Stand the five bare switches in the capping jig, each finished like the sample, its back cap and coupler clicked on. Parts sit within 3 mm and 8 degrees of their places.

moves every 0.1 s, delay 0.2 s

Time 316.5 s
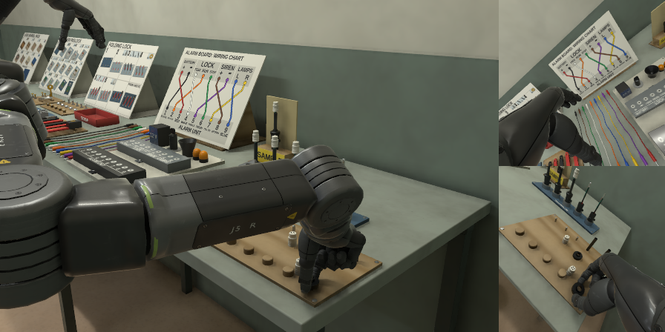C519 R522590400485599509552500586010t515529624i516564626m506544570r490540562l479539556e450540340 L382519584499600500426500432096t515512623i521394624m504394625r487393622l472396602e306523570

R500498500
R500490500m500500497r500501498l500501498
R500479501
R501468507500499500500t502512497i502490497m500500497r500501498l500501499
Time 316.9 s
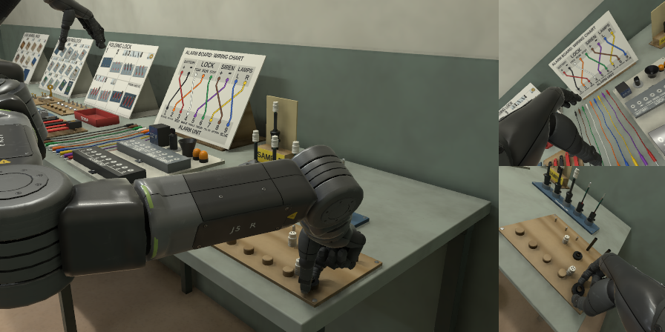C519 R522590400485599509552500586011t515528624i515563625m506544567r490541559l479540553e450540340 L382519584499600500426500432096t515512623i521394624m504394625r487393622l472396602e306523570

R503463515500498500500
R505468528500496500500
R506477539500495500500m500501499r499501499l500501499
R507481545500495500500
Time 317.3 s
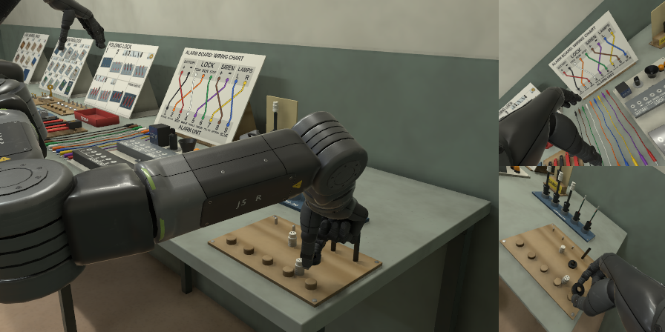C519 R523579402485599509550500586011t515528624i516563625m506544564r490541557l478541552e452539341 L382519583499600500426500432096t515512623i521394624m504394625r487393622l472396602e306523570

R507481545500495500500
R506481544500494500500
R506483544500494500500
R505483545501495500500
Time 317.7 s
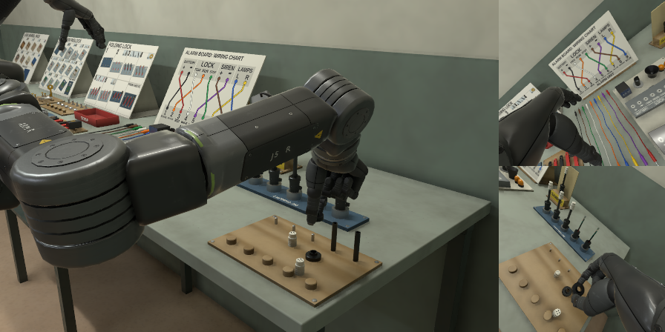C519 R526570419485599507544500590011t515528624i516563625m506545563r490542556l478542551e463535349 L382519584499600500426500432096t515512623i521394624m504394625r487393622l472396602e306523570

R505484544501495500500
R506483543500495499500e524486530
R507482542500495499500
R507480543500495499500
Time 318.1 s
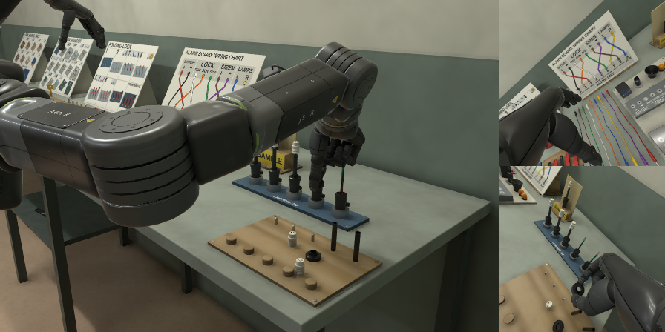C519 R529564438483598506537500593011t515528624i516563625m506545563r490542556l478542551e475531360 L382519584499600500426500432096t515512623i521394624m504394625r487393622l472396602e306523570

R507483543500495500500e520485537
R506485545500496500500
R506490545500497499500
R504499539
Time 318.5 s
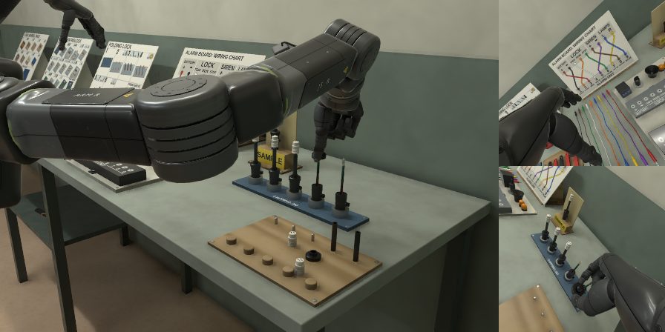C519 R532557456483598505530500595011t515528624i516563625m506545563r490542556l478542551e484525375 L382519584499600500426499432096t515512623i521394624m504394625r487393622l472396602e305523570

R503506530
R502511517
R500513506
R500508500
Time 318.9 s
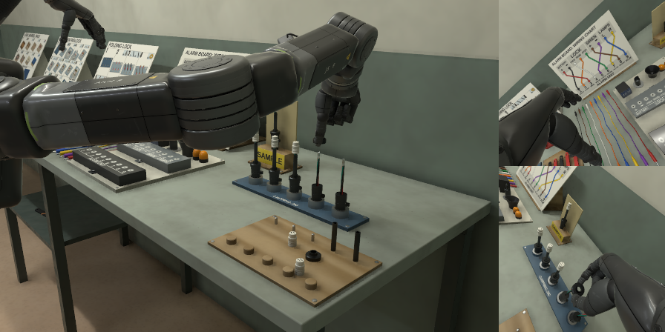C519 R535556472484599504527501596011t515528624i516563625m506545563r490542556l478542551e489522388 L382520584499600500426499432096t515512623i521394624m504394625r487393622l472396602e305523570

hold
R499499499501500500500
R499499500
hold
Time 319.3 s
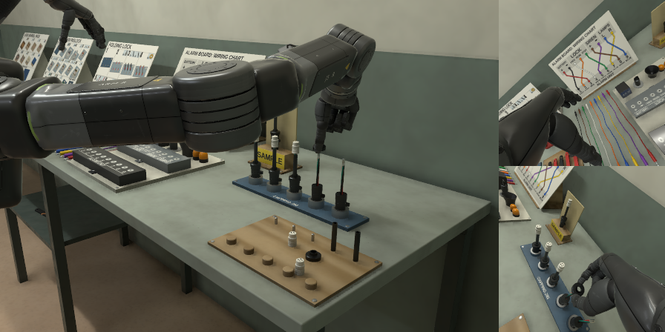C519 R535560474484599504527500596011t515528624i516563625m506545563r490542556l478542551e489523389 L382519584499600500426500432096t515512623i521394624m504394625r487393622l472396602e305523570

R500499500499500500500
R500502500497500501500
R500505500497500501500
R500509500
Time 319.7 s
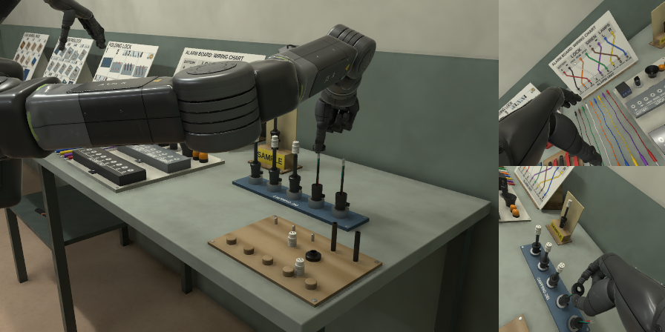C519 R535560474484599504527500596011t515528624i516563625m506545563r490542556l478542551e489523389 L382519584499600500426499432096t515512623i521394624m504394625r487393622l472396602e305523570

R499512499
R499513499
R499513500e500501499
R499513500
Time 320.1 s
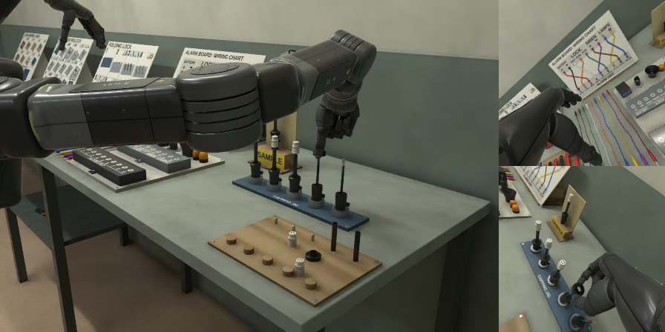C519 R535564474483598502527503596011t515528624i516563625m506545563r490542556l478542551e490524391 L382519584499600500426499432096t515512623i521394624m504394625r487393622l472396602e305523570

R499513500
R499513499
R499513499
R499513499
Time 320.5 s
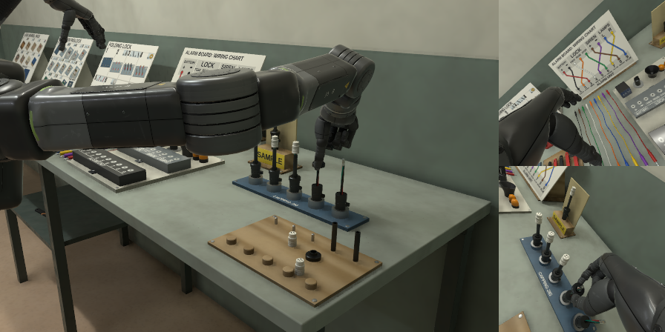C519 R535570474483598502527503596011t515528624i516563625m506545563r490542556l478542551e490525390 L382519584499600500426499432096t515512623i521394624m504394625r487393622l472396602e306523570

R499511500
R499509500
R499508500
R499506499
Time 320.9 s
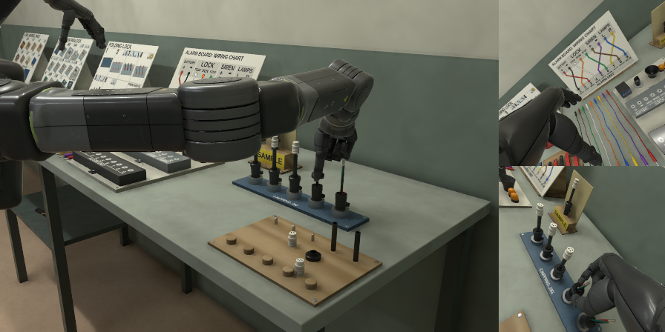C519 R535575474483598502527503596011t515528624i516563625m506545563r490542556l478542551e490528390 L382519584499600500426499432096t515512623i521394624m504394625r487393622l472396602e306523570

hold
R500500500
hold
R499499500
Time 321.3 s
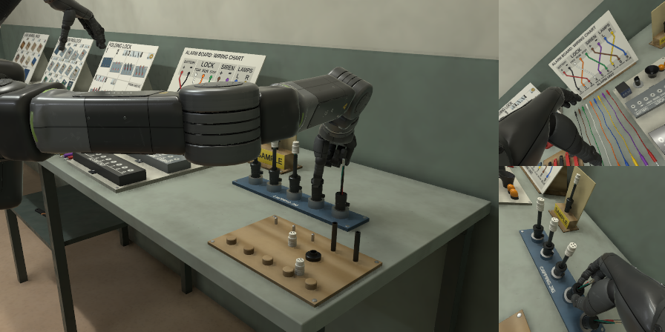C519 R535578474483598502527503596011t515528624i516563625m506545563r490542556l478542551e490529390 L382519584499600500426499432096t515512623i521394624m504394625r487393622l472396602e306523570

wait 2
R499499499
R499499498499500501500
R499500498
R498500498499500501500
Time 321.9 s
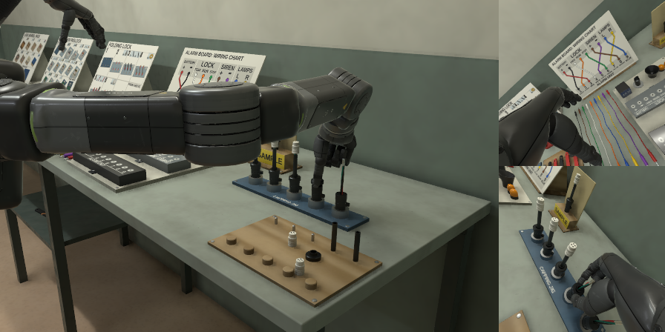C519 R535578474483598502527503596011t515528624i516563625m506545563r490542556l478542551e490529390 L382519584499600500426499432096t515512623i521394624m504394625r487393622l472396602e306523570

R498500499499500500500
hold
hold
hold
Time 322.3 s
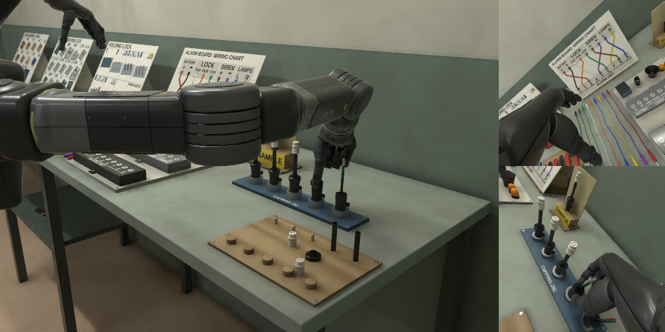C519 R535579474481598500527505596011t515528624i516563625m506545563r490542556l478542551e490529390 L382519584499600500426499432096t515512623i521394624m504394625r487393622l472396602e306523570

hold
R499498499
R499498498
hold
R499499499
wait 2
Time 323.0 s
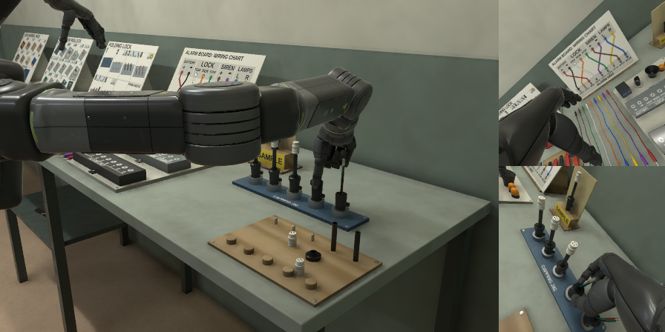C519 R535579473482598500527505596011t515528624i516563625m506545563r490542556l478542551e490529390 L382519584499600500426499432096t515512623i521394624m504394625r487393622l472396602e306523570

R500499499
R500500499499500500500t502513496r500501500
R500501500
R500501500
R500502500
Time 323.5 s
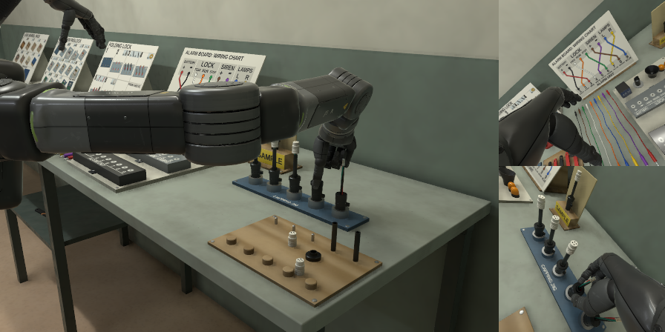C519 R535579473482598499527506596011t516529624i516564625m506545563r490543556l478542551e490529390 L382519584499600500426499432096t515512623i521394624m504394625r487393622l472396602e306523570

hold
R499501499
hold
Rt500511497i501489497
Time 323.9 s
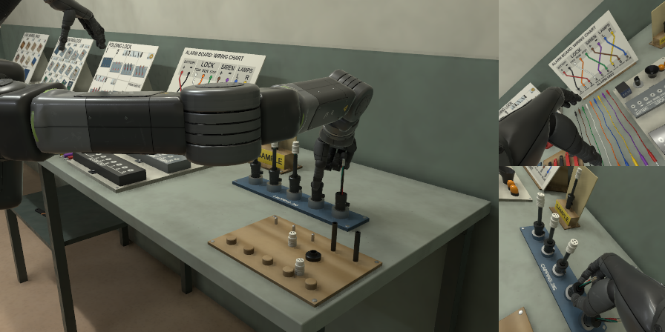C519 R535580473482598499527506596011t516529624i516564625m506545563r490543556l478542551e490529390 L382519584499600500426499432096t515512623i521394624m504394625r487393622l472396602e306523570

hold
hold
Rt500506499i501494499
Rt501500500i501500500
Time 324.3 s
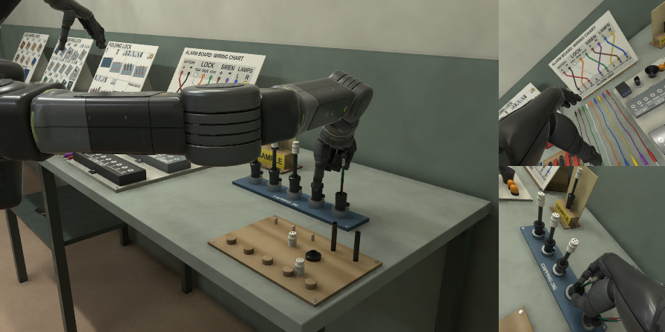C519 R535580473482598499527506596011t516529624i515564625m506545563r490543556l478542551e490529390 L382519584499600500426499432096t515512623i521394624m504394625r487393622l472396602e306523570

Rt500499500i500501500
Rt500498500i500501500
Rt500498500i500502500
Rt500497500i500502500
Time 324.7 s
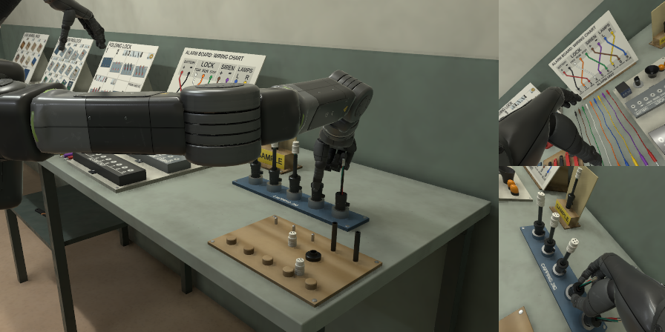C519 R535580473482598499527506596013t516527624i515566626m506545563r490543556l478542551e490529390 L382519584499600500426499432096t515512623i521394624m504394625r487393622l472396602e306523570

Ri500503500
Rm500499503r500499502l500499501
Ri500502500m500499507r500497503l501497503
Rm500498507r500498506l500499504
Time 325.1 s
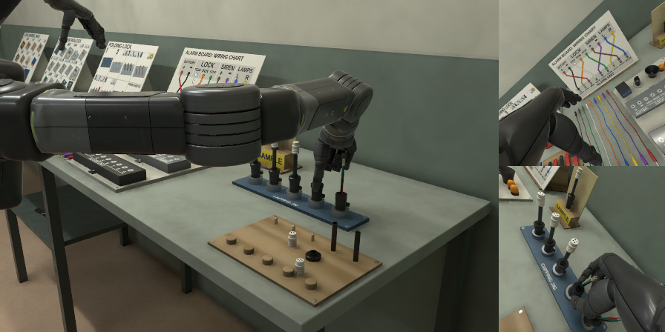C519 R535580473482598499527506596017t516525624i515569626m506545563r490543556l478542551e490529390 L382519584499600500426499432096t515512623i521394624m504394625r487393622l472396602e306523570

Rm500500506r500499504l500499503
Rt499499500m500500505l501500506
Rm500500502r500500502
Rm500500502r500500502
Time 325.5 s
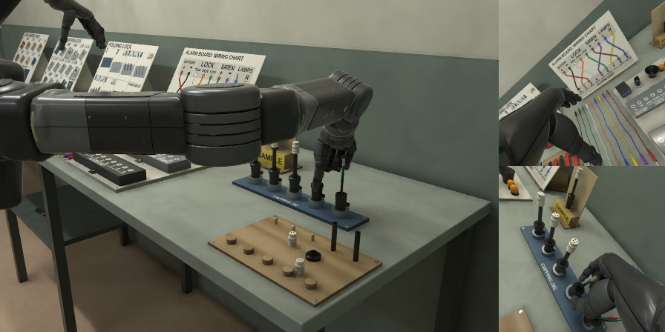C519 R535580473482598499527506596018t516524624i515570626m506543571r490540561l478540555e490529390 L382519584499600500426499432096t515512623i521394624m504394625r487393622l472396602e306523570

R499498500r500500502
R499496499r500500502
R499493499r500500502
R499492499m500500501r500500502
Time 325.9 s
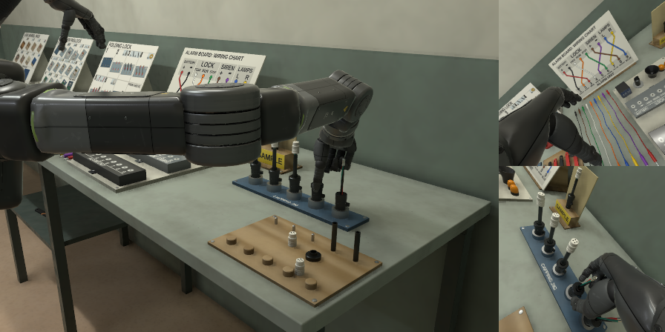C519 R535580473482598499527506596018t515524624i515570626m506543573r490540564l479539559e490529390 L382519584499600500426499432096t515512623i521394624m504394625r487393622l472396602e306523570

R499492500
R499493500
hold
hold
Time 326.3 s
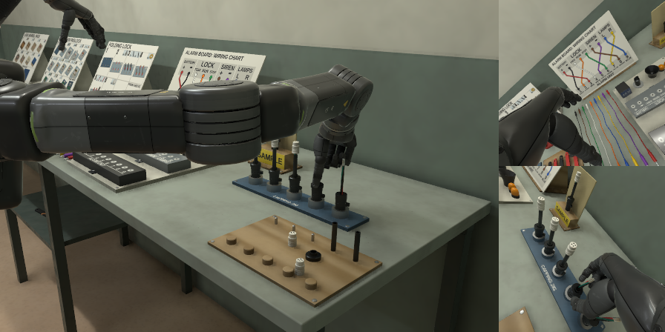C519 R535578473482598499527506596018t515524624i515570626m507543574r490540566l479540559e490528390 L382519584499600500426499432096t515512623i521394624m504394625r487393622l472396602e306523570

hold
Rt500505500i500493499
Rt500511500i500488500
Rt500504500i500495500
Rt500505499i500495499m500500499r500500499l500500499
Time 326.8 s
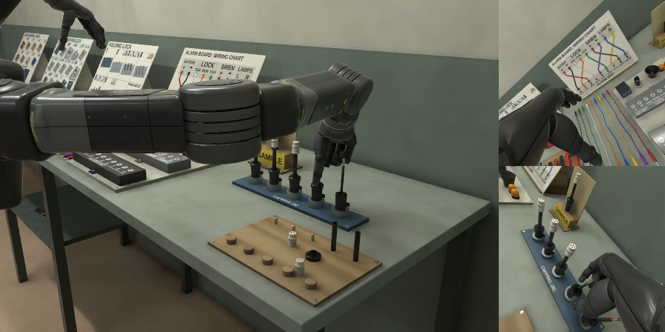C519 R535577473482598499527506596014t515526624i515567625m507543574r490540566l479540559e490528390 L382519584499600500426499432096t515512623i521394624m504394625r487393622l472396602e306523570

Rt500500501i500497500m500501500r500499500l500499500
Rt500503500r500500501
Rt500503500r500500501l500500501
Rt500504499i500496499
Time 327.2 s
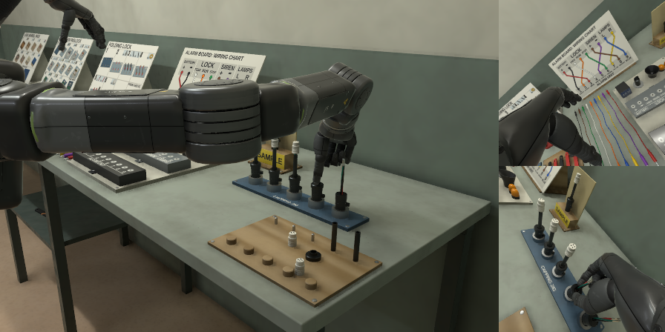C519 R535577473482598499527506596006t515531624i516560626m507544574r490540566l479539559e490528390 L382519584499600500426499432096t515512623i521394624m504394625r487393622l472396602e306523570

Rt500507498i501492497m500500498r500500498l500501498
Rt500499500i500499499m500499500r500500499l500500499
Rt500500501i500503501l500499500
Rt501500500i500501500l500500501
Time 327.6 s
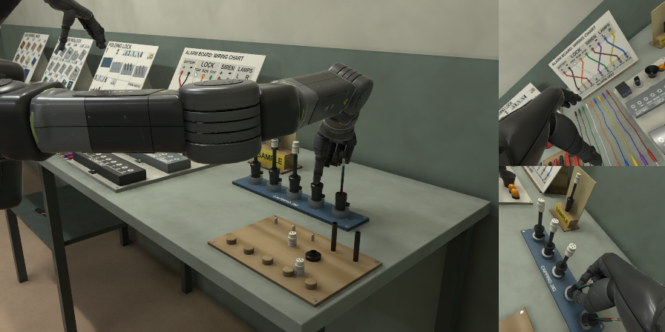C519 R535577473482598499527506596000t515536623i516554624m507544573r490540565l479540559e490528390 L382519584499600500426499432096t515512623i521394624m504394625r487393622l472396602e306523570

Rt501506498i501495498m500500498r500500498l500500499
Rt500500501i500501500m500501500r500500501l500500501
R500500499t499499501i499503501
R500502499t499498501i499504502
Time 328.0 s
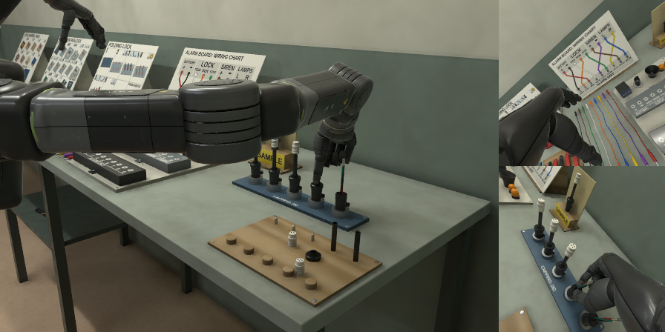C519 R535577473482598499527506596000t516537623i517555624m507543573r490540564l478539559e490528390 L382519584499600500426499432096t515512623i521394624m504394625r487393622l472396602e306523570

R499503499
R499503499
R499504499
R499505498
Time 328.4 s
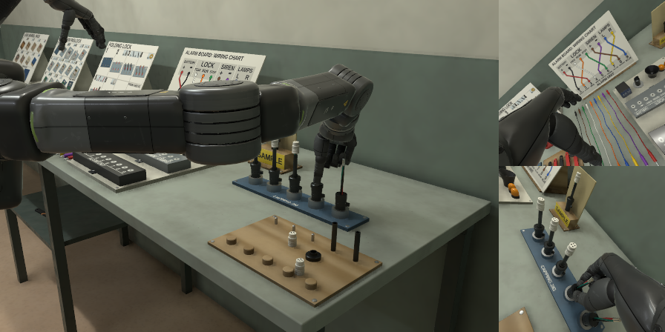C519 R535578473482598499527506596001t515535625i516558626m507544574r490540566l478539560e490528390 L382519584499600500426500432096t515512623i521394624m504394625r487393622l472396602e306523570

R498505497i500501500
R498506496t500501500
R498507497
R498508497499500501500
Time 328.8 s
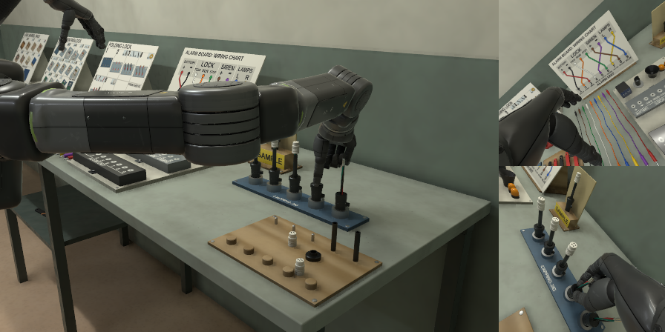C519 R535578473482598500527505596002t515535625i516558626m507544574r490540566l478539560e490529390 L382519584499600500426499432096t515512623i521394624m504394625r487393622l472396602e306523570

R498509497
hold
Rt501501499
hold
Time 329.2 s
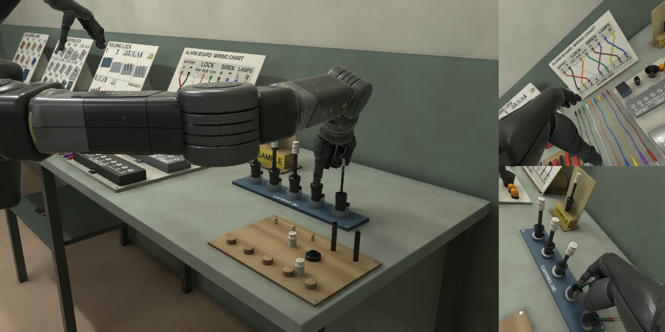C519 R535578473482598501527504596001t515535625i516558626m507544574r490540566l478539560e490529390 L382519584499600500426500432096t515512623i521394624m504394625r487393622l472396602e306523570

R498509496
Ri500501500
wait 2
Rt500502499i500497499l501500499
Rt500506498i501493498m500499497r500500497l501500498
Rm500500497l501500497
R498508496t501504499i501495499m500500498r500500498l500500498
R498507496t500501500i500499500m500500501r500500501l500500501
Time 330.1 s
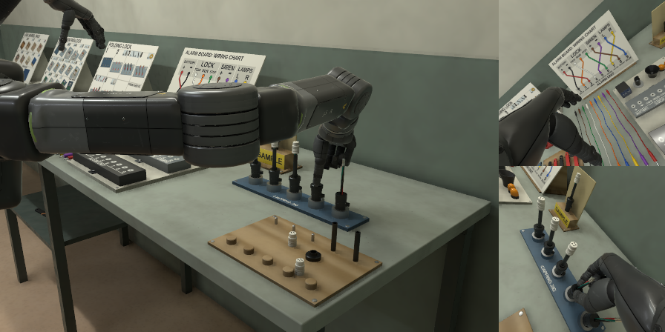C519 R535578473482598501527504596000t515536623i516558625m507544574r490540566l479539559e490529389 L382519584499600500426499432096t515512623i521394624m504394625r487393622l472396602e306523570

R499506497t500499500i499502500m500500502r500500502
R499505498t500498500i499503500m500500502r500500502
R500503498t500497500i499504500l500500501
R500501499t500497500i499505501e500496502
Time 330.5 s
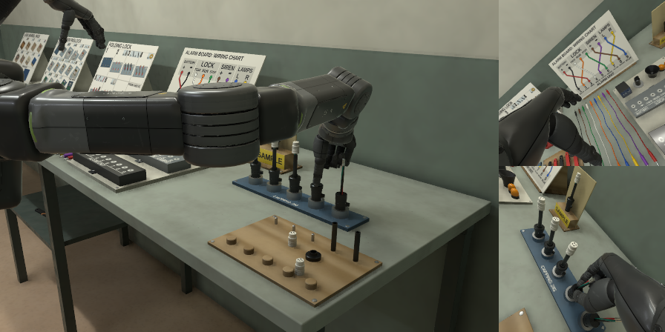C519 R535578473482598500527504596000t515536624i516557625m507544573r490540565l479539559e490529390 L382519584499600500426499432096t515512623i521394624m504394625r487393622l472396602e306523570

R500499499t500494500i499509501
Rt500490500i499515501
R500499499t500491501i499515501
hold
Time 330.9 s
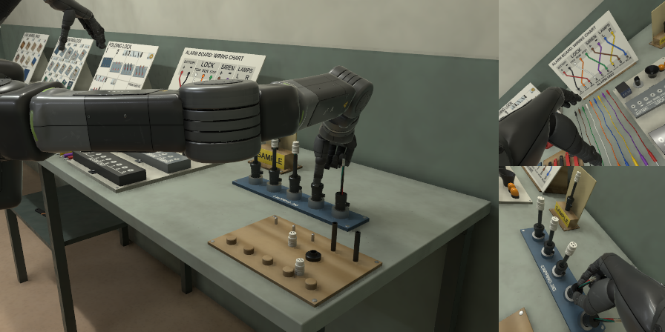C519 R535578473482598500527506596006t515532624i516561624m507544574r490540566l479539560e490528390 L382519584499600500426500432096t515512623i521394624m504394625r487393622l472396602e306523570

Ri500501500
R499498500i500497500
hold
hold
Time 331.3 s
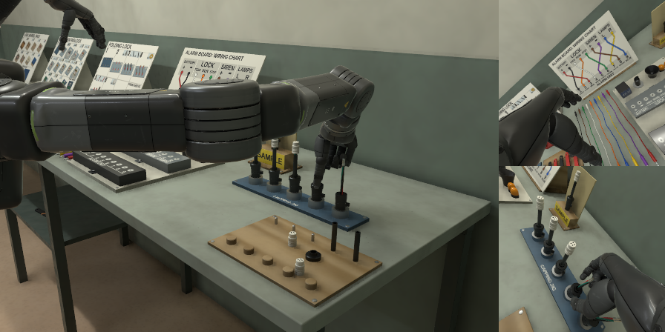C519 R535578473481598499527506596022t515523625i515575625m507544574r490540566l479539560e490528390 L382519584499600500426499432096t515512623i521394624m504394625r487393622l472396602e306523570

hold
R499500500
R499501500
R499503499
R499504499
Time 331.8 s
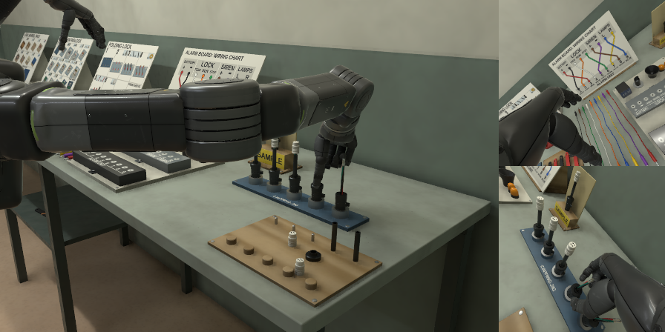C519 R535578473481598499527506596021t515523625i515572625m507544574r490540566l479539560e490528391 L382519584499600500426500432096t515512623i521394624m504394625r487393622l472396602e306523570

R499504499
R499504500
R499503499
hold
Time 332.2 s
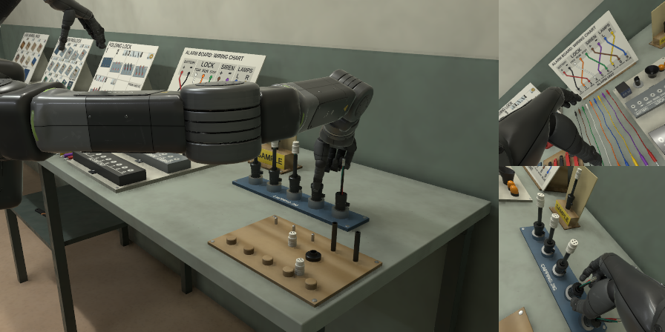C519 R535580473481598499527506596021t515523625i515572625m507544574r490540566l479539560e490529391 L382519584499600500426499432096t515512623i521394624m504394625r487393622l472396602e306523570

R499500499
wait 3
Rt500506500i500495500
hold
Ri500495500
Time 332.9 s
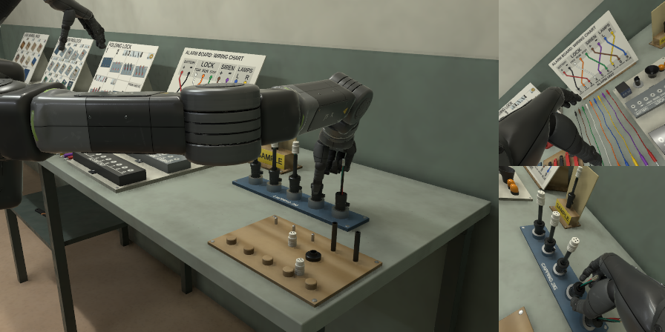C519 R535581473481598499527506596020t515523625i515572625m507544574r490540566l479539560e490529390 L382519584499600500426499432096t515512623i521394624m504394625r487393622l472396602e306523570

Rt500505500i500495500
Rt500505500i500495500
Rt500502499i500497499
Rt501506498i501494498m500500499r500500499l500500499
Rt501510497i502490497m500500497r500500497l501500497
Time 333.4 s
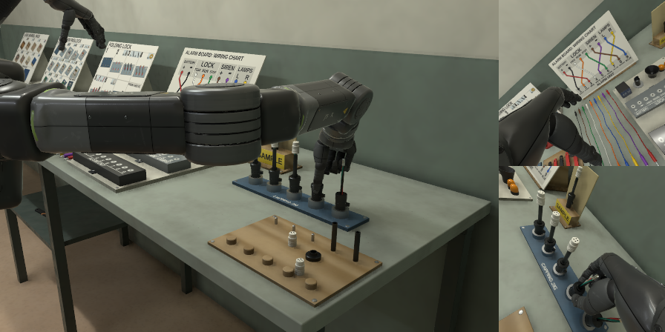C519 R535581473481598499527506596012t515529625i515566626m507544574r490540566l479539560e490529390 L382519584499600500426499432096t515512623i521394624m504394625r487393622l472396602e306523570

Rt502512497i502489497
Rt501512497m500500497r500500497l501501497
Ri501489497m500500497r500500497l501500497
Rm500500497
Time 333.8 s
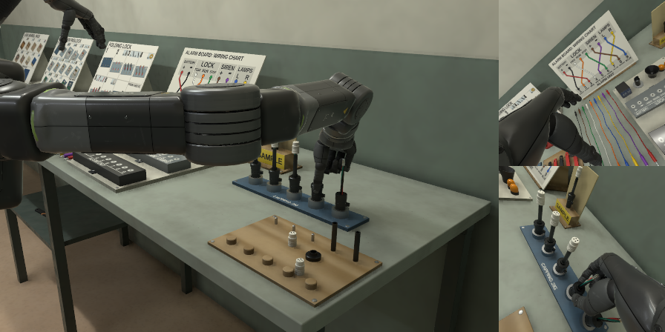C519 R535581473481598499527506596010t515529624i515565625m507544571r490540563l479539557e490529390 L382519584499600500426499432096t515512623i521394624m504394625r487393622l472396602e306523570

Rm500500497r500500497l500500498
hold
Rm500500497r500501497l500501498
R499497500
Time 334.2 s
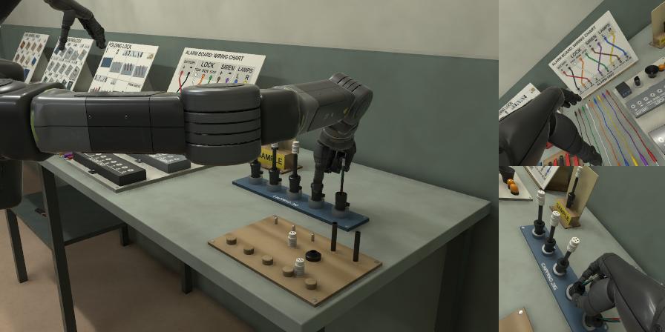C519 R535581473481598499527506596010t515530624i515565625m507544567r490540560l479539554e490529390 L382519584499600500426499432096t515512623i521394624m504394625r487393622l472396602e306523570

R500496500m500500497
R500496500r500501499l500501499
R500496499
Rm500501499
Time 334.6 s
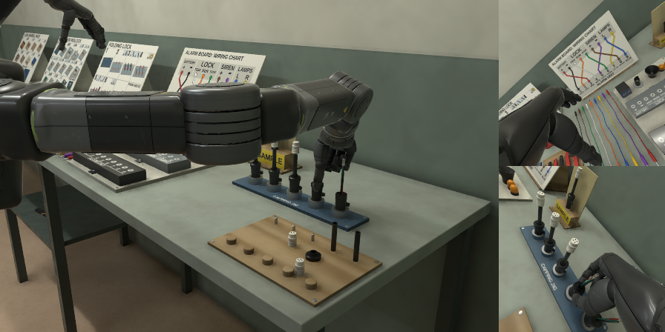C519 R535581473481598499527506596010t515530624i515565625m507544564r490541558l479540552e490529390 L382519584499600500426499432096t515512623i521394624m504394625r487393622l472396602e306523570

R499497499r499501499l500501499
hold
hold
R500498500r500501499
hold
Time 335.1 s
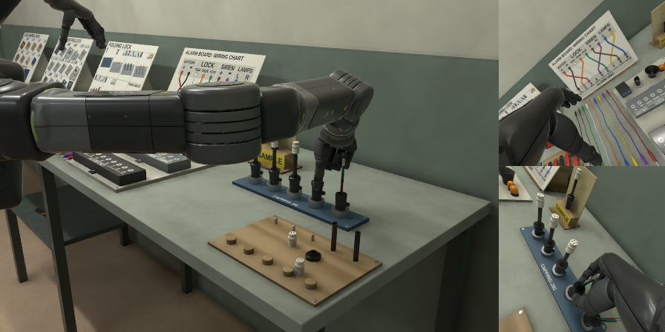C519 R535580473481598499527506596011t515530624i515565625m507545563r490542556l478542551e490529390 L382519584499600500426499432096t515512623i521394624m504394625r487393622l472396602e306523570

hold
R499499499
hold
R499500499
R499501500
R499502500
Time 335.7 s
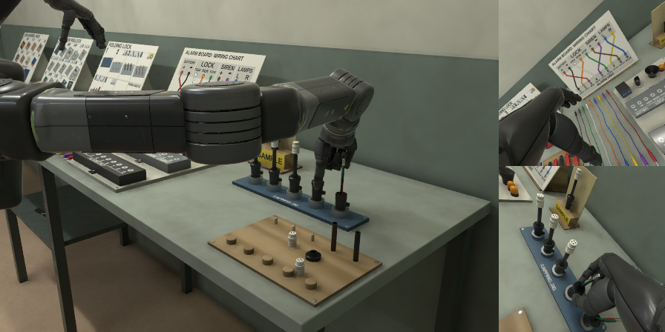C519 R535580473481598499527506596011t515530624i515565625m507545563r490543556l478542551e490529391 L382519584499600500426499432096t515512623i521394624m504394625r487393622l472396602e306523570

R499502500
hold
hold
R499499499
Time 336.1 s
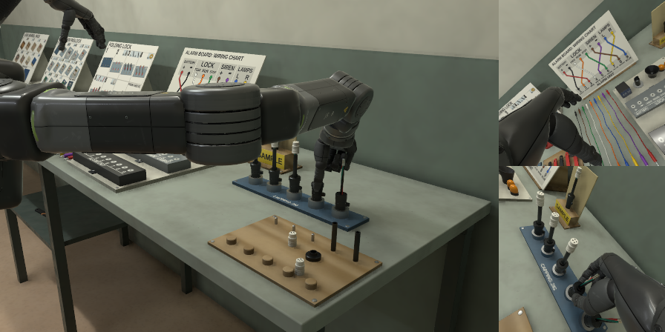C519 R535581474481598499527506596011t515530624i515565625m507545563r490543556l478542551e490529391 L382519584499600500426499432096t515512623i521394624m504394625r487393622l472396602e306523570

hold
hold
hold
Rt500506499i501494499
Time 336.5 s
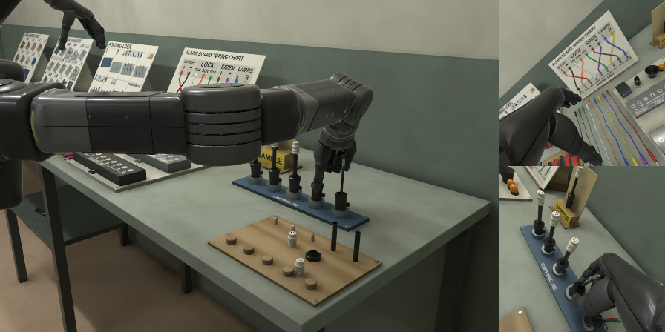C519 R535581473481598499527506596011t515530624i515565625m507545563r490543556l478542551e490529391 L382519584499600500426499432096t515512623i521394624m504394625r487393622l472396602e306523570

Rt499500500i500499500
Rt500499500i500501500
Rt500498500i500501500
Rt501498500i500502500
Rt500498500i500503500
